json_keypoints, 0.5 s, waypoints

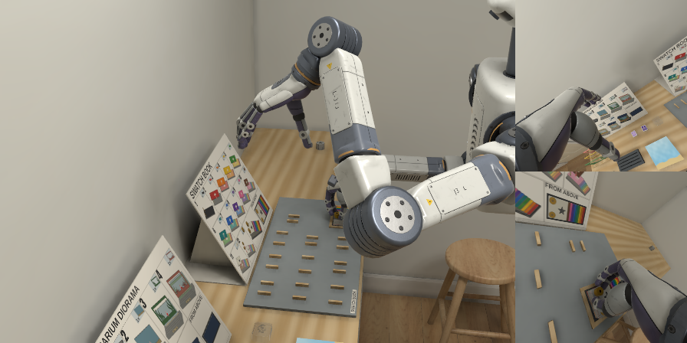R 441 -399 49, -1 0 -100, 67 -75 0, 21, tips 15 29 124, 24 65 125, 6 65 125, -10 40 64, -22 39 59. L 519 248 548, 0 0 -100, -100 0 0, 96, tips 15 12 123, 21 -106 124, 4 -106 125, -13 -107 122, -28 -104 102. Base. Camera 329 1364 1015, 18 -89 -42, -98 -19 -2
{"right": {"points": [441.9, -398.8, 168.6, 427.3, -384.0, 48.6, 454.4, -414.3, 48.5], "thumb": [14.6, 29.1, 123.9], "index": [23.6, 64.9, 125.1], "middle": [6.3, 64.7, 125.3], "ring": [-9.7, 40.3, 64.4], "little": [-21.5, 39.4, 58.9]}, "left": {"points": [518.4, 247.9, 668.4, 460.6, 247.6, 548.3, 576.6, 247.7, 548.5], "thumb": [15.0, 12.0, 123.1], "index": [21.1, -105.6, 124.2], "middle": [4.0, -106.2, 125.3], "ring": [-12.6, -106.9, 121.5], "little": [-28.2, -104.4, 102.2]}, "base": [0.0, 0.0, 0.000]}

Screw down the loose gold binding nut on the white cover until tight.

{"right": {"points": [439.7, -397.6, 169.9, 419.2, -401.1, 50.0, 459.4, -393.8, 49.8], "thumb": [14.8, 29.5, 124.0], "index": [23.5, 64.1, 125.2], "ring": [-9.8, 40.3, 65.8], "little": [-21.2, 39.4, 58.8]}, "left": {"points": [518.6, 247.5, 668.5, 460.7, 247.4, 548.4, 576.7, 247.5, 548.5]}}
